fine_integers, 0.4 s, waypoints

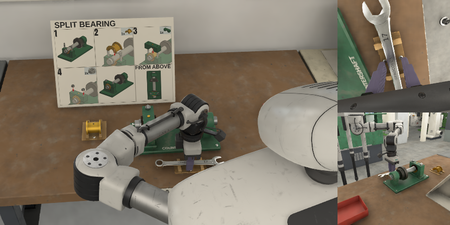R 672 -71 906, 0 0 -100, -95 31 0, 31. Camera -80 343 1908, 67 -30 -68, -39 -92 3
67161,-7093,90629,-18418,25436,-13,3111

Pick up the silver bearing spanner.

67162,-7092,90229,-18425,25427,-25,12
